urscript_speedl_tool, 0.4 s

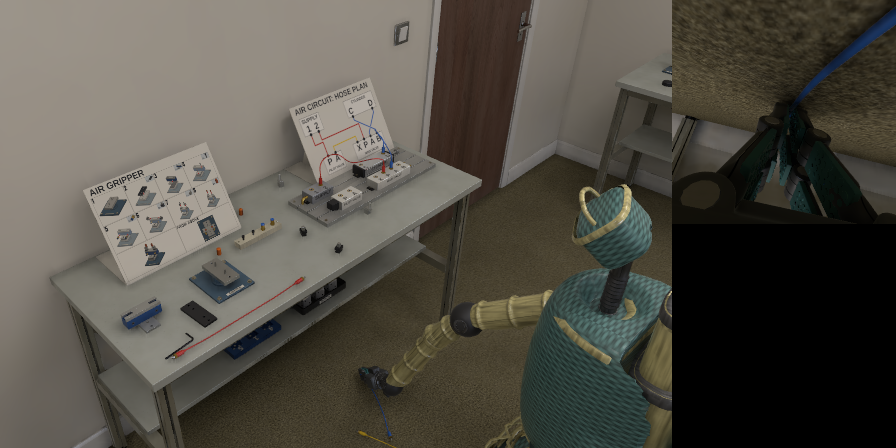R 121 1997 1781, -42 55 72, -86 0 -51, 4. Base. Camera 2029, 0 57 82, 100 0 0

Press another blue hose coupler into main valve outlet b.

speedl(in_tool([0.000, 0.000, 0.000, 0.00, 0.00, 0.00]), a=5)
rq_move(255)
set_base([0.000, 0.000, 0.000])
